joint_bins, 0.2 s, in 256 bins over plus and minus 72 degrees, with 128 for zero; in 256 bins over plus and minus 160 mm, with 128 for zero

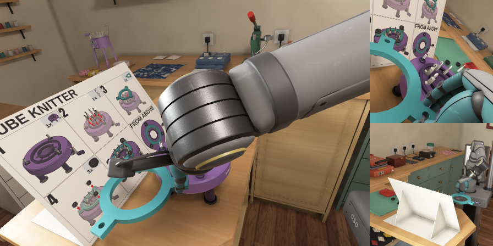R joints -31 21 -12 86 -36 74 110, 526 58 157, 15 1 -99, 22 -97 2, 17, tips 15 24 104, 19 54 106, 5 54 105. Torso joints 539. Base. Camera 439 299 425, 23 -82 -52, -97 -20 -11

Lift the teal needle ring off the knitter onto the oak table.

127 131 128 131 127 124 133 7 128 128 128 128 128 128 128 128 128 128 128 128 128
